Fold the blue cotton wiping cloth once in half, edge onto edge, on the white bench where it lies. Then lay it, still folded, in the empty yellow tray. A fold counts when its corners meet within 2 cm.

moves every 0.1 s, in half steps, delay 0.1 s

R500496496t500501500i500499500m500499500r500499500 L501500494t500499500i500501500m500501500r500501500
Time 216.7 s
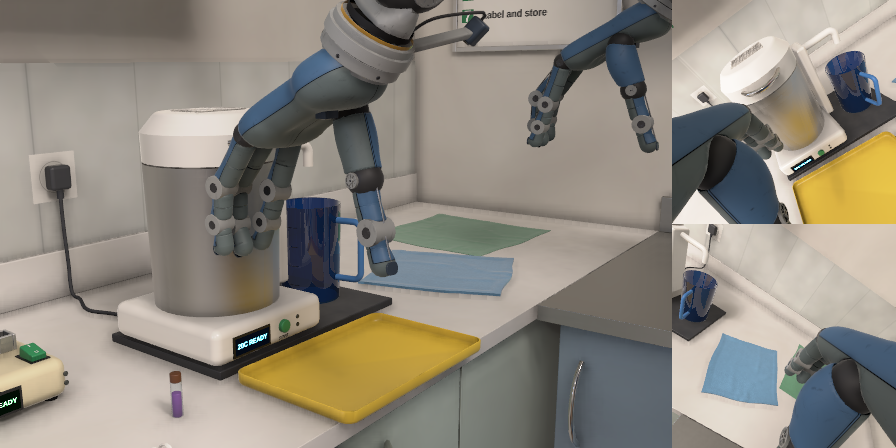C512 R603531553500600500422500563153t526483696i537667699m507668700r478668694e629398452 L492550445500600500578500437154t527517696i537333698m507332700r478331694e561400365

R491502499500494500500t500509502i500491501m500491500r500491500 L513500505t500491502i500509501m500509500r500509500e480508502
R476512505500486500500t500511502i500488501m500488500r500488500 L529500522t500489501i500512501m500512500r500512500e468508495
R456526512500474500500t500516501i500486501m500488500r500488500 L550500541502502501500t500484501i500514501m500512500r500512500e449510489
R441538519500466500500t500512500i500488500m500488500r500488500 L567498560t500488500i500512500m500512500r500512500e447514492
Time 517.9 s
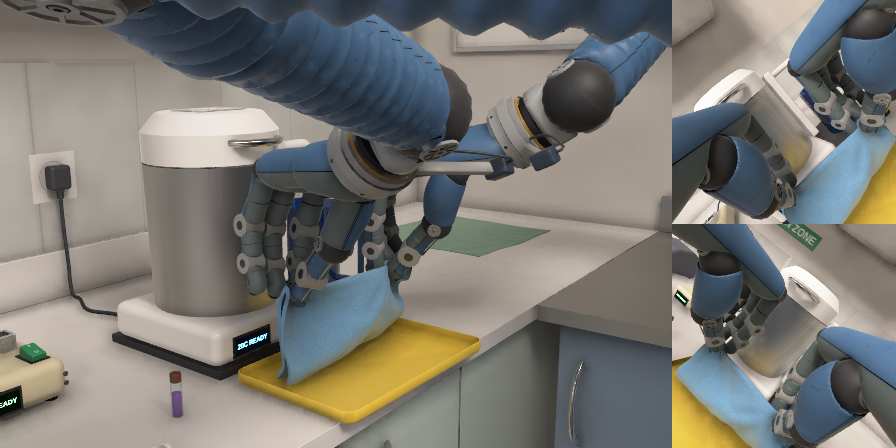C512 R515564484472593522413465536000t526562698i538586701m507582699r478580694e640465523 L486563456471593524548536420000t527436699i538412701m507417701r478419694e477482315

R508496491500504500500e490508497 L495478509
R508496491499504502500e492512498 L492478509503496502500
R508496491499504502500e490512497 L490482513503496502500
R505496491499504502500e489508498 L489486515503496502500
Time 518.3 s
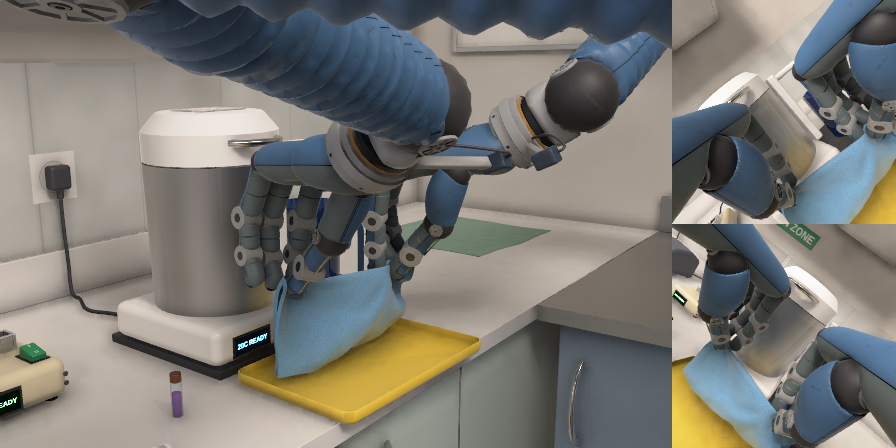C512 R516564483472593522414465538000t526562698i538586701m507582699r478580694e639466523 L485561458470592526549538421000t527436699i538412701m507417701r478419694e478482316

R504496493e491508499 L491492511
Re490504497
hold
L503496499502500501500
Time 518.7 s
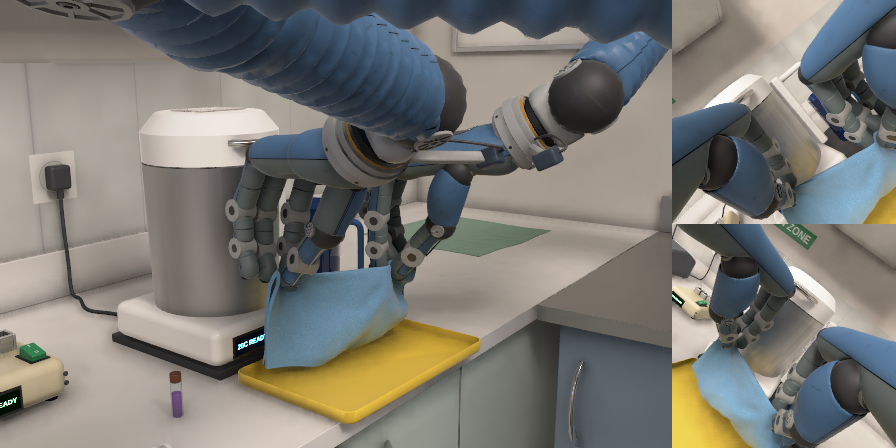C512 R516564482471593522415465539000t526562698i538586701m507582699r478580694e639466523 L483560460469592526549539422000t527436699i538412701m507417701r478419694e478482317

hold
hold
hold
L501498498
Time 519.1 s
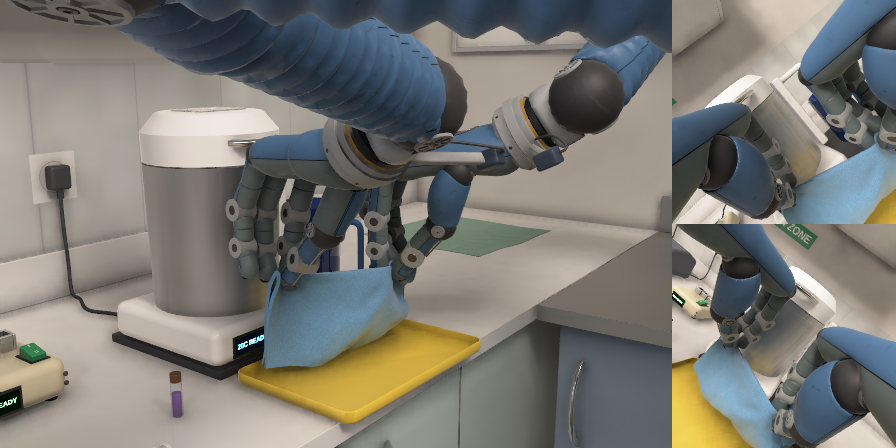C512 R516564482472593522415465539000t526562698i538586701m507582699r478580694e639466522 L483560460469591527549539422000t527436699i538412701m507417701r478419694e478482317

hold
L503492499501500503500
R503498502500502500500 L505482503502502504500
L505474507503502506500
R502496501499504502500 L500474512503504506500
R500496500499504502500 L496484511501504505500
